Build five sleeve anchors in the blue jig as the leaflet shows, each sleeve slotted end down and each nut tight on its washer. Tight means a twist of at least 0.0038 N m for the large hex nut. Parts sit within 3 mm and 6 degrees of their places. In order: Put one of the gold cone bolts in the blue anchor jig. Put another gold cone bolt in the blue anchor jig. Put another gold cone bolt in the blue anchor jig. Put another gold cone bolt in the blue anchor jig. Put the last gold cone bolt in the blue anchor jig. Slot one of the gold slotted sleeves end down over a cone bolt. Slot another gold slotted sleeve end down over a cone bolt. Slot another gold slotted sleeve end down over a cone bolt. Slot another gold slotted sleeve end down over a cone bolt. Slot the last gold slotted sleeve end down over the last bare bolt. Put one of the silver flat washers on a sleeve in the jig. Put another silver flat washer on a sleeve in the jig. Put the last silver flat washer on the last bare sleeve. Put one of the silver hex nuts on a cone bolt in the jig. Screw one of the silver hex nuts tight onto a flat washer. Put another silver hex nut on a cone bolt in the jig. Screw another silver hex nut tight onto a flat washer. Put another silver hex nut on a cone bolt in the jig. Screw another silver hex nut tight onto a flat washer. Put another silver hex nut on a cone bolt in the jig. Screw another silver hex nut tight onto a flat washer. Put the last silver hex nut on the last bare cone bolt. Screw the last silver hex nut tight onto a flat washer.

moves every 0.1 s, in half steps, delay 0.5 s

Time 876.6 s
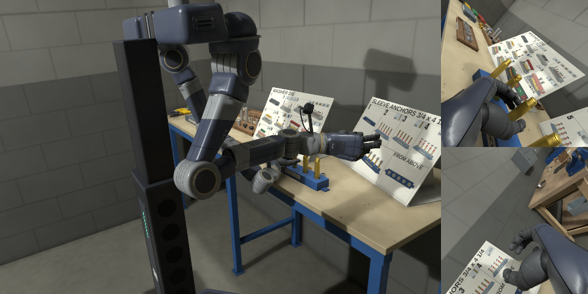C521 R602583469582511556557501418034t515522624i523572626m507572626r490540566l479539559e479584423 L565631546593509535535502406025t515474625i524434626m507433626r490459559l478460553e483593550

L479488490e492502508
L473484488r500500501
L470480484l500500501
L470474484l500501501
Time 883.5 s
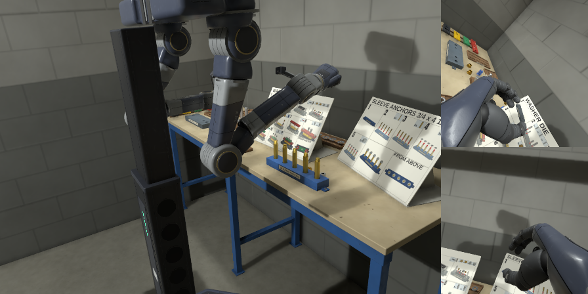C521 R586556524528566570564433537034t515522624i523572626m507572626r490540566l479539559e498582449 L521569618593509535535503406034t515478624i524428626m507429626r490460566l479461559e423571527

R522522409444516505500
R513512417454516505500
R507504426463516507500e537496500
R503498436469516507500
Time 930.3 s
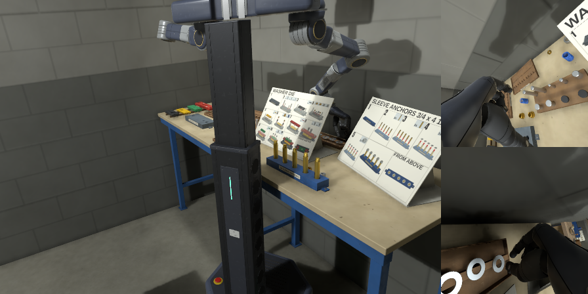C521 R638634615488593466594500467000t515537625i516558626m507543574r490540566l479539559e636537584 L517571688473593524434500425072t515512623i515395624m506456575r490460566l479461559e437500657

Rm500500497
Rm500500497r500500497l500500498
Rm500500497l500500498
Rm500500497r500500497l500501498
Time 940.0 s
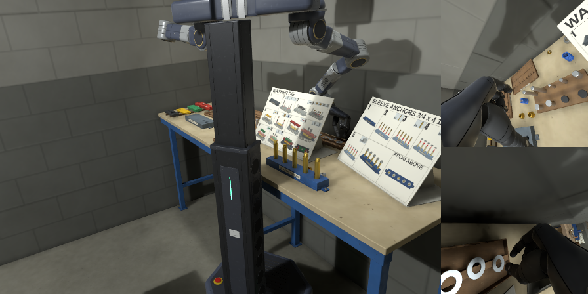C521 R638634616489593465595500469004t515533624i516561625m507543571r490541562l478540557e636537585 L517571688473593524434500425072t515512623i515395624m506456575r490460566l479461559e437500657

R497506497498496500500t500491500i500509500
R498510499498498500500
R500510498498498500500
R500510498498496500500
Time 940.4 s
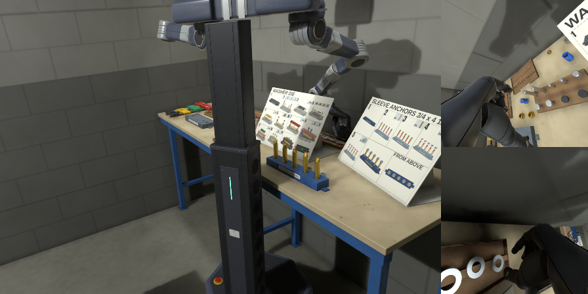C521 R638634616489592462596500472016t515524624i515569625m507543573r490541565l478540559e636537585 L517571688473593524434500425072t515512623i515395624m506456575r490460566l479461559e437500657

R500510498
R498508499500498500500
R498506499
hold
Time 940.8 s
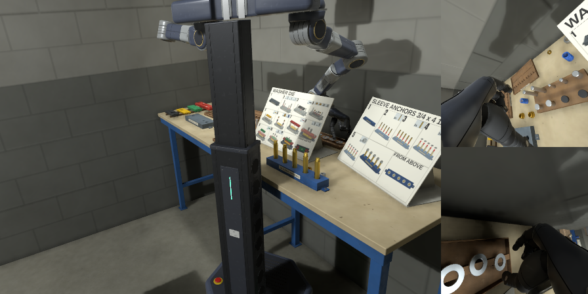C521 R637636615490591460597500474028t515517624i515577625m506543574r490540566l478539559e634538586 L517571688473593524434500425072t515512623i515395624m506456575r490460566l479461559e437500657

hold
R499500496
hold
hold
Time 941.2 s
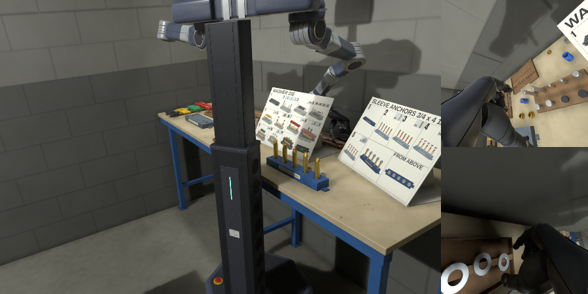C521 R637638616490591459597500476031t515515624i515579625m506543574r490540566l478539559e633540587 L517571688473593524434500425072t515512623i515395624m506456575r490460566l479461559e437500657

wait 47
R500500498
R500502498
R500506498
R500508498
R500508498
R500508498
R500508498
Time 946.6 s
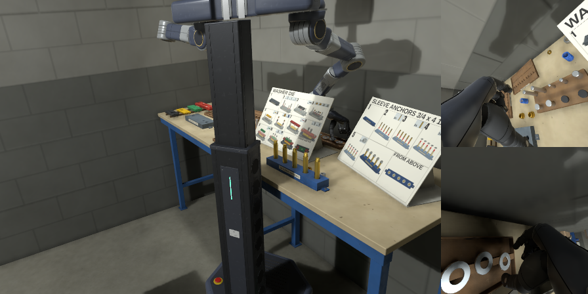C521 R637639615490591459597500476031t515515624i515579625m506543574r490540566l478539559e633540587 L517571688473593524434500425072t515512623i515395624m506456575r490460566l479461559e437500657

R500508498
hold
R500502498
hold
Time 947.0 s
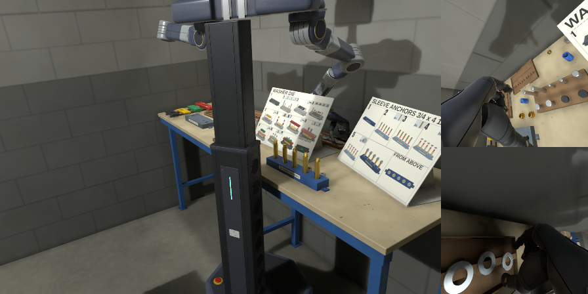C521 R637641615490591459597500476031t515515624i515579625m506543574r490540566l478539559e632541587 L517571688473593524434500425072t515512623i515395624m506456575r490460566l479461559e437500657

hold
hold
hold
hold
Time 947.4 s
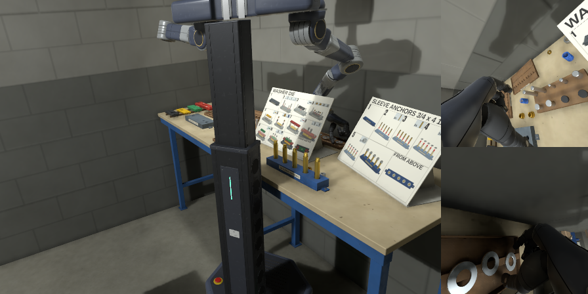C521 R637642616490591459597500476031t515515624i515579625m506543574r490540566l478539559e631543587 L517571688473593524434500425072t515512623i515395624m506456575r490460566l479461559e437500657

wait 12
Rt501506500i500496500
Ri500495500
Rt500506500i500495500
Rt500504500i500495500
Rt500504500i500496500
Rt500504500i500496500
Rt500504500i500496500
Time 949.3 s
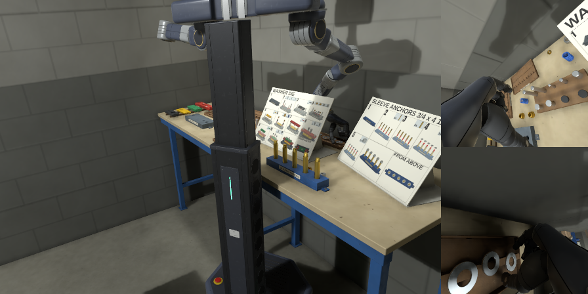C521 R637643616490591459597500476027t515518624i515577625m506543574r490540566l478539559e631543587 L517571688473593524434500425072t515512623i515395624m506456575r490460566l479461559e437500657

Rt500504500i500496500
Rt500499500i500498500
Rt500504499i500496499
Rt500507498i500493498m501500497r500500497l501500498
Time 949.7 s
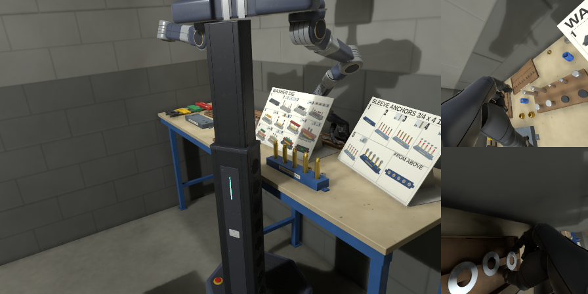C521 R637643616490591459597500476019t515523624i516572625m506543574r490540566l478539559e631543587 L517571688473593524434500425072t515512623i515395624m506456575r490460566l479461559e437500657

hold
Rt500507499m500500497r500500497l501500497
Rm500500497r500500497
Rm500500497l500500498
Rm500500497r500500497l500500498
hold
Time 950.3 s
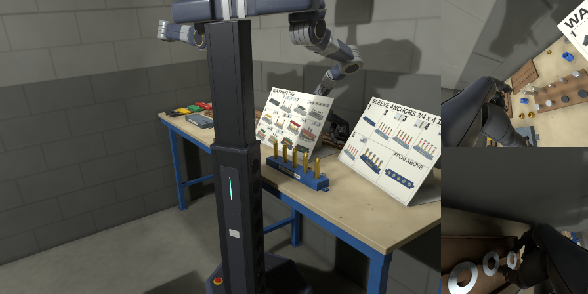C521 R637643616490591459597500476015t515526624i515569625m506543572r490540564l479539558e631543587 L517571688473593524434500425072t515512623i515395624m506456575r490460566l479461559e437500657

Rm500500497r500501498l500501498
hold
hold
Rm500501499r500501499l500501499
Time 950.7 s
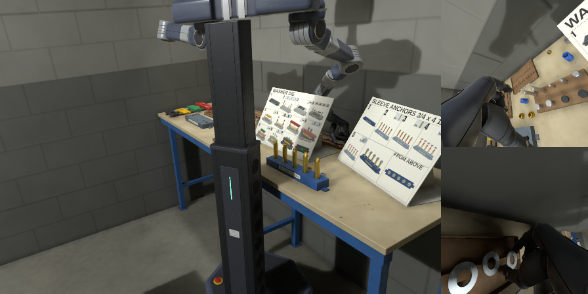C521 R637643616490591459597500476015t515526624i515569625m506543568r490540560l479540555e631543587 L517571688473593524434500425072t515512623i515395624m506456575r490460566l479461559e437500657

hold
hold
Rr499501499
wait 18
R500496498
R500492498
R500490498
R499488496t499507498
R499484496498500500500
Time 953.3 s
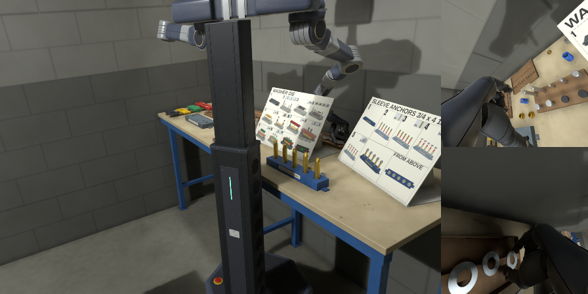C521 R637643616490591459597500476016t515526624i515569625m506544565r490542557l478541552e631543587 L517571688473593524434500425072t515512623i515395624m506456575r490460566l479461559e437500657

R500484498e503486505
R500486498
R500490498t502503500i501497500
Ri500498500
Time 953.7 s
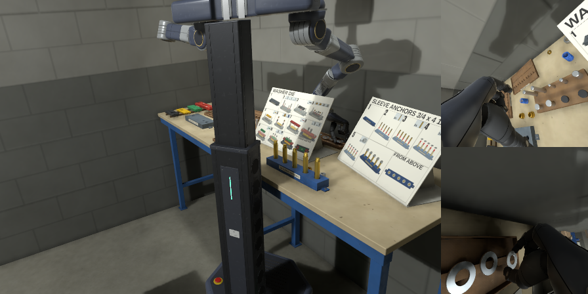C521 R637641616490591459597500476016t515526624i515569625m506544565r490542557l478541552e631542587 L517571688473593524434500425072t515512623i515395624m506456575r490460566l479461559e437500657

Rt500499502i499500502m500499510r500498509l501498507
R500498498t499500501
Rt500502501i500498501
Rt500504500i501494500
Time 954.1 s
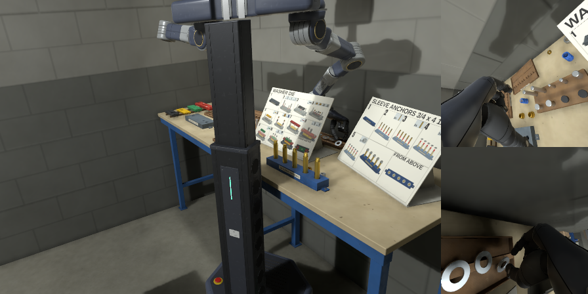C521 R637638615490590458597500477007t514532623i516564624m507544565r490542557l478541552e633540587 L517571688473593524434500425072t515512623i515395624m506456575r490460566l479461559e437500657

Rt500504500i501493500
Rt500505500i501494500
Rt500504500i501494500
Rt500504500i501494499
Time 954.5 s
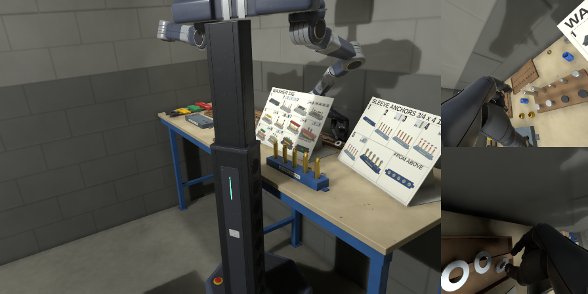C521 R637638616490590458597500476006t515532624i515564626m507543573r490540565l479539559e633539587 L517571688473593524434500425072t515512623i515395624m506456575r490460566l479461559e437500657

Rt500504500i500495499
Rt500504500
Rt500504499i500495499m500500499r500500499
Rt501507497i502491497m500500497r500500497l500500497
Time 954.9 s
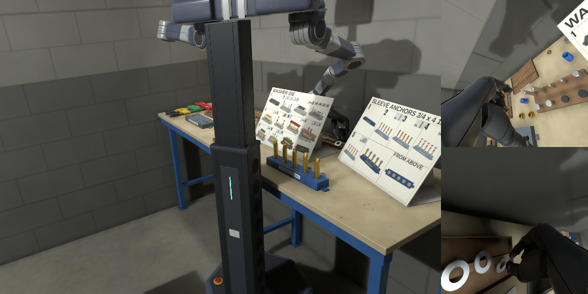C521 R637638616490590458597500476000t515538624i516556626m507543574r490540566l479539559e633539587 L517571688473593524434500425072t515512623i515395624m506456575r490460566l479461559e437500657

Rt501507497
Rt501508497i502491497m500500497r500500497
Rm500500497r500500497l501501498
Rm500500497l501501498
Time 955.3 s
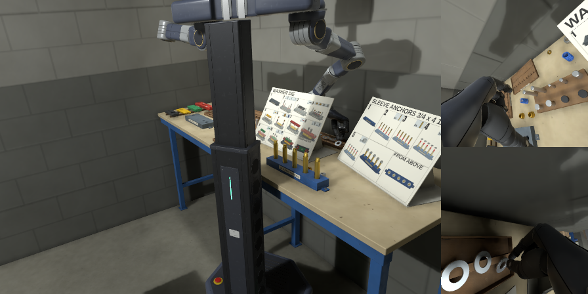C521 R637638616490590458597500476000t515540625i516553626m507543574r490540566l479539559e633539587 L517571688473593524434500425072t515512623i515395624m506456575r490460566l479461559e437500657

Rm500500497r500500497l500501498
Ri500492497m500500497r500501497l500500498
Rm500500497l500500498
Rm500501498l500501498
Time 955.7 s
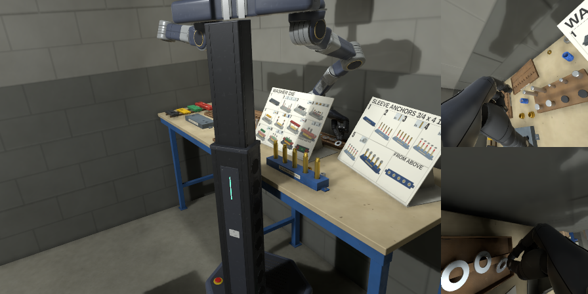C521 R637638616490590458597500476000t515541624i518551626m507543571r490540563l479539556e633539587 L517571688473593524434500425072t515512623i515395624m506456575r490460566l479461559e437500657

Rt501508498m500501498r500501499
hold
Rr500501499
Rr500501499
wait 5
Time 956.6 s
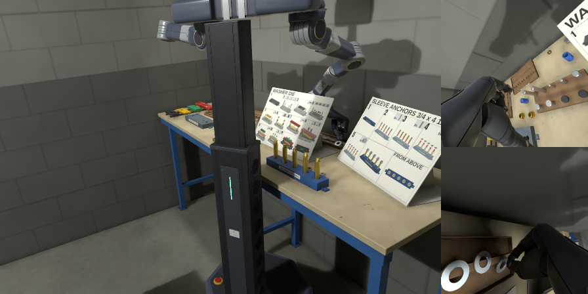C521 R637638616490590458597500476000t515540625i517551625m507544564r490542557l478541552e633539587 L517571688473593524434500425072t515512623i515395624m506456575r490460566l479461559e437500657

hold
Rt501505498i501497499
Rt500490502i499515503m500500502r500500501
Rt499470503i497533503m500499505r500500502l501500501
Rt500461502i498545500m500499507r500499504l500499501
Rt501464498i499539495m500498505r500497505l500499503
Rt501473495i501523495m500499504r500499506l501498506
Ri501512497m500501503l501499505
Rr500500502l500499504
Rr500500501
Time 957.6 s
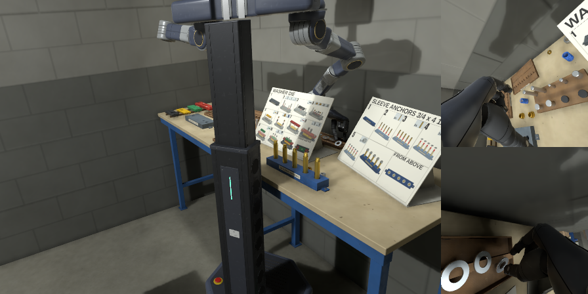C521 R637638616490590458597500476021t514522628i515574629m507544568r490542559l479541553e633539587 L517571688473593524434500425072t515512623i515395624m506456575r490460566l479461559e437500657

hold
hold
Rt500501501i500498501
R501498498
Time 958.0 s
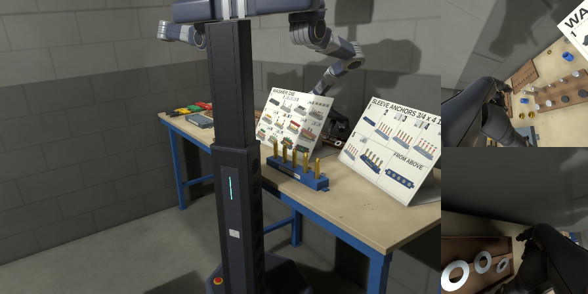C521 R637638616490590458597500476068t515490623i515603624m507543574r490541565l479539558e633539587 L517571688473593524434500425072t515512623i515395624m506456575r490460566l479461559e437500657

hold
R500498498
Rt500506501i500496501
R500496498
R500494498t500502501i499500500
R499492496t500508500i500496499
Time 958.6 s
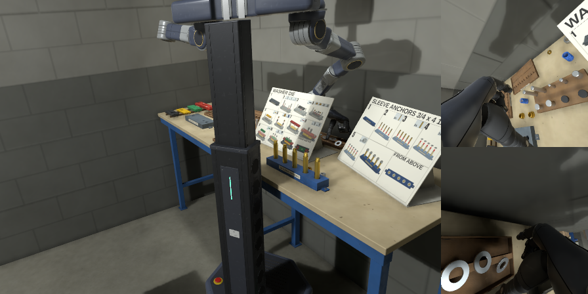C521 R637638616490590458597500476070t515488623i515604624m507544574r490540566l478539559e633539587 L517571688473593524434500425072t515512623i515395624m506456575r490460566l479461559e437500657

R499492496t500501501i500502500
R500492498t500497499i500503499
R500494498t500503499i500495499
R500494498t500509498i500489495
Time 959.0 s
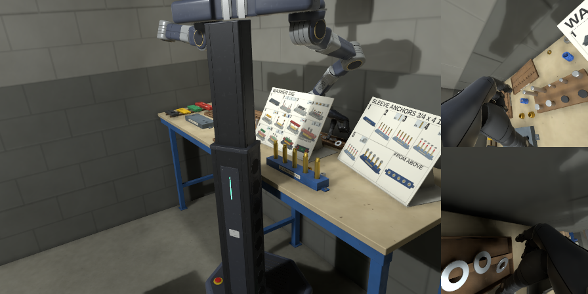C521 R637637616490590458597500476061t515494624i516597626m507544574r490540566l478539559e633539587 L517571688473593524434500425072t515512623i515395624m506456575r490460566l479461559e437500657

R500494498t500510497i500489494
Rt500509492i501488483
Rt500511484i499496492
Rt500510485i500497492
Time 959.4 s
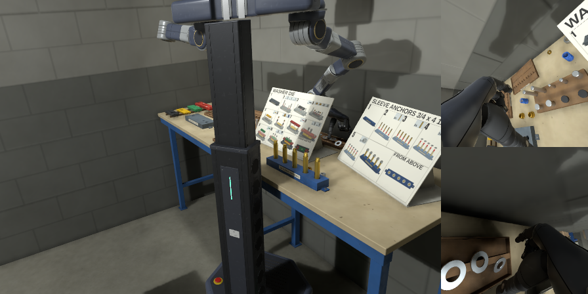C521 R637636616490590458597500476061t515495625i515599626m507544574r490540566l478539559e634538587 L517571688473593524434500425072t515512623i515395624m506456575r490460566l479461559e437500657

Rt500504492i501496496
R500498498t500503497i501495496
Rt500501500i500498500
Rt500500499i500499499
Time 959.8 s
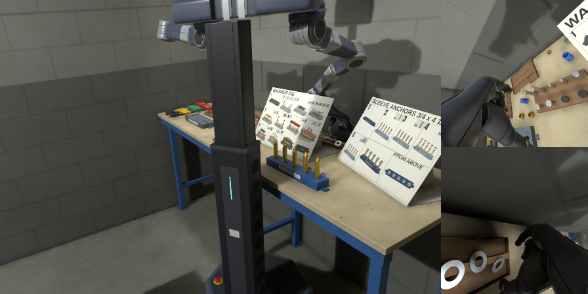C521 R637635616490590458597500476038t516508619i516580613m507544574r490540566l478539559e634538587 L517571688473593524434500425072t515512623i515395624m506456575r490460566l479461559e437500657

Rt500501499
hold
hold
hold
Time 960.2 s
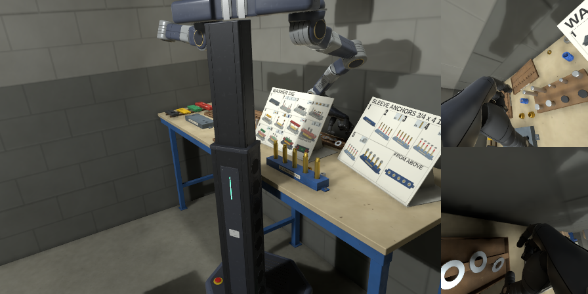C521 R637635616490590458597500476029t516516608i516577608m507544574r490540566l478539559e634538587 L517571688473593524434500425072t515512623i515395624m506456575r490460566l479461559e437500657

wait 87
R501492498
R501482498
R500472500
R500462500
R500452500e516468496
R500444500502498500500
R499442502502496500500
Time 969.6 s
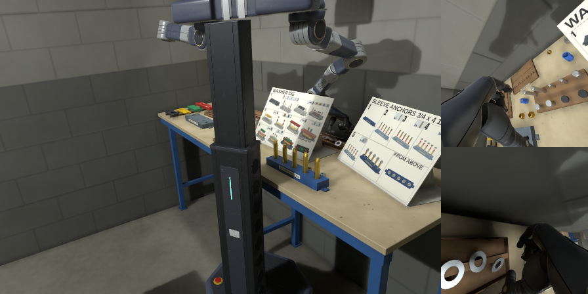C521 R637634616490590458597500476027t516518607i516576607m507544574r490540566l478539559e635537587 L517571688473593524434500425072t515512623i515395624m506456575r490460566l479461559e437500657

R495442503504494501500
R489446505506488501500e515458492
R483448506510482500500
R479450507512478499500
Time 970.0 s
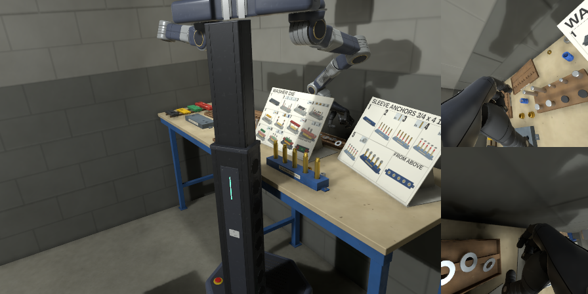C521 R637626616490591459597500476027t516518607i516576607m507544574r490540566l478539559e638532585 L517571688473593524434500425072t515512623i515395624m506456575r490460566l479461559e437500657

R477454507514476499500
R479460507512478499500
R485466506510482500500e507468494
R489476505508488500500
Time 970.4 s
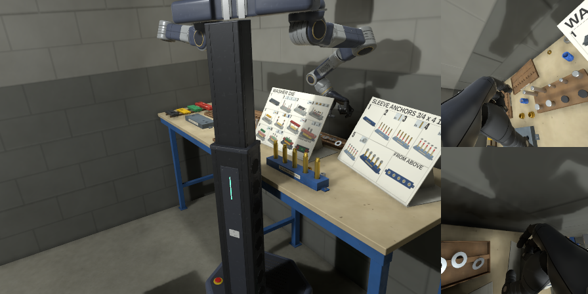C521 R635612618494592462599500484027t516518607i516576607m507544574r490540566l478539559e642521583 L517571688473593524434500425072t515512623i515395624m506456575r490460566l479461559e437499657

R492486502504492501500
R496492499
hold
hold
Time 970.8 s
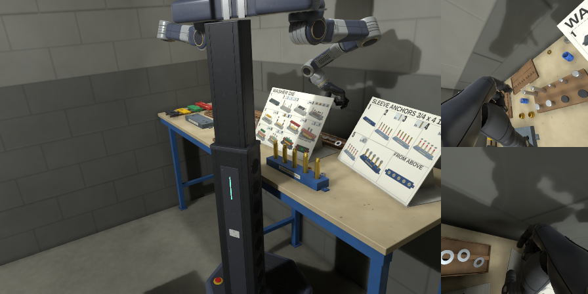C521 R631604620500595470600500500027t516518607i516576607m507544574r490540566l478539559e644516580 L517571688473593524434500425072t515512623i515395624m506456575r490460566l479461559e437500657

hold
hold
hold
hold
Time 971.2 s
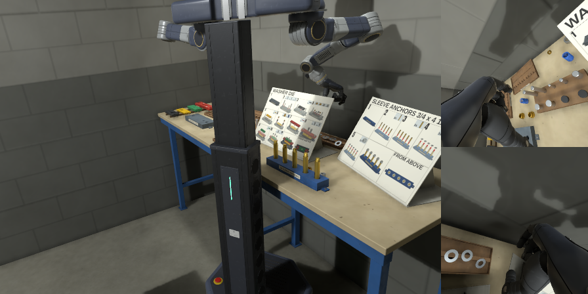C521 R630600621501597474600500507027t516518607i516576607m507544574r490540566l478539559e645512580 L517571688473593524434500425072t515512623i515395624m506456575r490460566l479461559e437500657

hold
R500500498
R498502499500498500500
R495504497497494505500
R493508496494490510500
R489510496493486514500
R485514495490482519500
R483516496487478524500
R479518497487474526500
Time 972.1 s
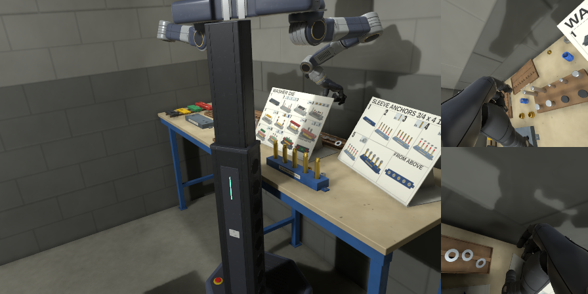C521 R629600621501596474600501508027t516518607i516576607m507544574r490540566l478539559e645513580 L517571688473593524434500425072t515512623i515395624m506456575r490460566l479461559e437500657

R475518500490468529500e505504486
R473518500491464533500
R474516502493460532500e507504484
R473514506498456533500
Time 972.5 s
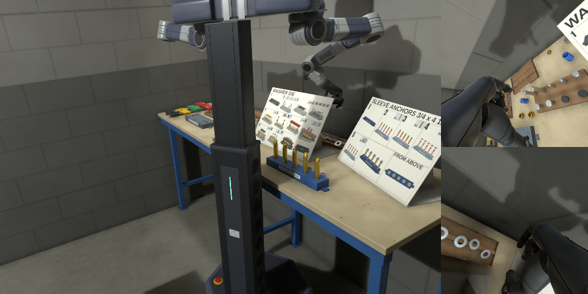C521 R626603620493594466597514519027t516518607i516576607m507544574r490540566l478539559e646513578 L517571688473593524434500425072t515512623i515395624m506456575r490460566l479461559e437500657

R476510510501454533500e506506482
R477508514505452532500
R479506517509450531500e506508480
R481504523515450529500e506506480
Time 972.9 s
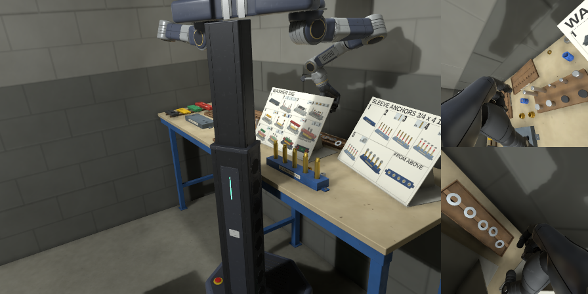C521 R620607621482588456583538540027t516518607i516576607m507544574r490540566l478539559e647515575 L517571688473593524434500425072t515512623i515395624m506456575r490460566l479461559e437499657

R486500526522450524500
R492496529525452519500e505510478
R497494530528454514500e506504480
R501494533531458511500e505506478
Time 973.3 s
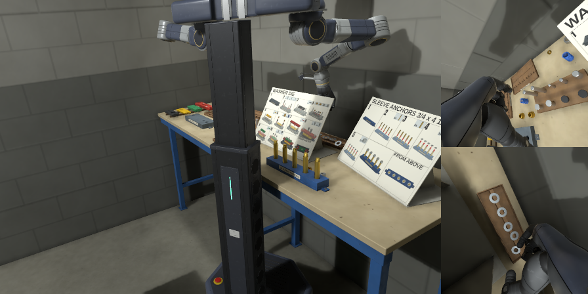C521 R615609623478583449552554566027t516518607i516576607m507544574r490540566l478539559e648516571 L517571688473593524434500425072t515512623i515395624m506456575r490460566l479461559e437500657

R506492534532460507500e503510479
R510490533531464503500e502510481
R512488532531470499500e502508483
R515488529530474495500e503508485
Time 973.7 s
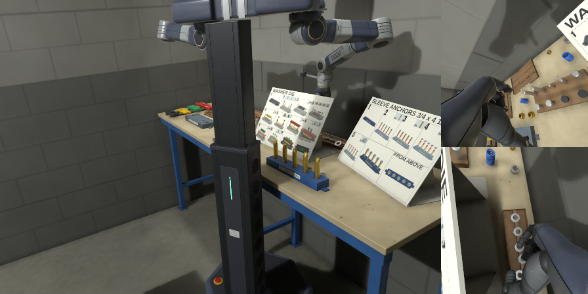C521 R612610630482588456514547587027t516518607i516576607m507544574r490540566l478539559e649518566 L517571688473593524434500425072t515512623i515395624m506456575r490460566l479461559e437500657

R517488527527478494500e503508485
R516488523525480494500e501506487
R515490519521484493500
R514492515517490494500e500506492
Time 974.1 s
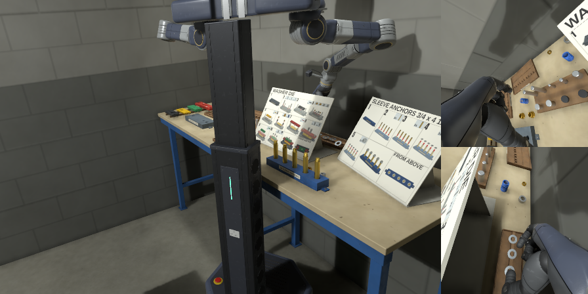C521 R614608639489596473485525596027t516518607i516576607m507544574r490540566l478539559e650519562 L517571688473593524434500425072t515512623i515395624m506456575r490460566l479461559e437499657

R509494510513492495500
R505496505
R500496502504498499500
hold
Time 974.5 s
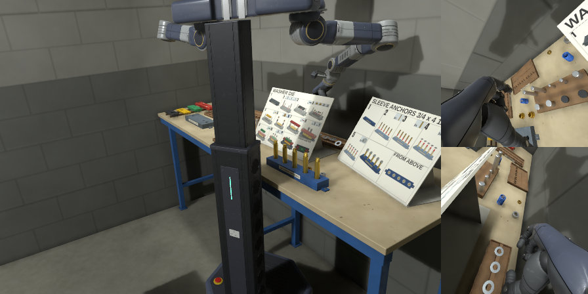C521 R618606646497600492469507595027t516518607i516576607m507544574r490540566l478539559e651520559 L517571688473593524434500425072t515512623i515395624m506456575r490460566l479461559e437500657

R499498496500500500500
hold
hold
hold
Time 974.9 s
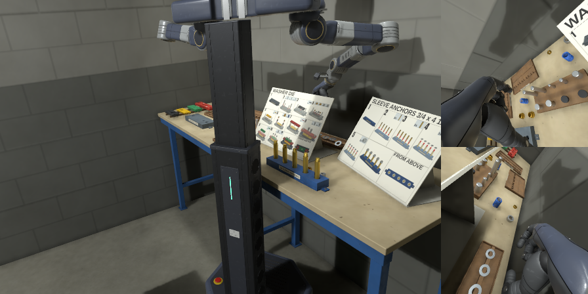C521 R621605649500600499465501594027t516518607i516576607m507544574r490540566l478539559e651521557 L517571688473593524434500425072t515512623i515395624m506456575r490460566l479461559e437500657

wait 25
R500506498
R500514498e497506507
R500524498
R500534498t500501500
R499544496
R501548498i500499500
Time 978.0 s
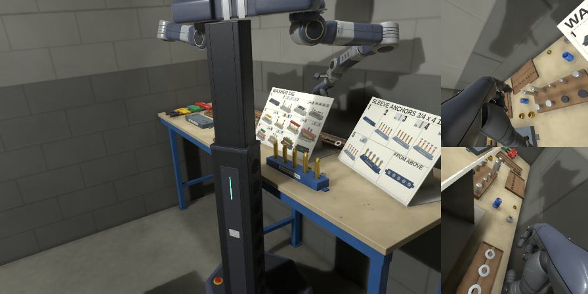C521 R621605649500600500465500594027t516518607i516576607m507544574r490540566l478539559e651521557 L517571688473593524434500425072t515512623i515395624m506456575r490460566l479461559e437500657

R501552498e490536509
R501552496
R499550496
R499548496
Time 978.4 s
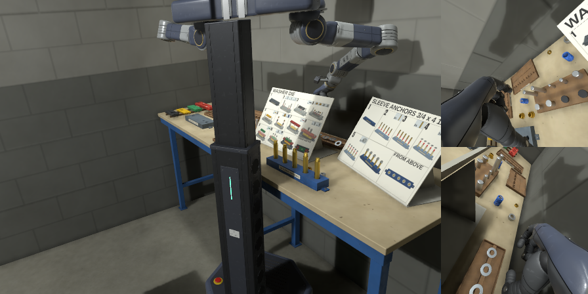C521 R621610649500600500465500594027t516518607i516576607m507544574r490540566l478539559e650525558 L517571688473593524434500425072t515512623i515395624m506456575r490460566l479461559e437499657

R500544498
R500538498
R497534497e487522505
R497530497
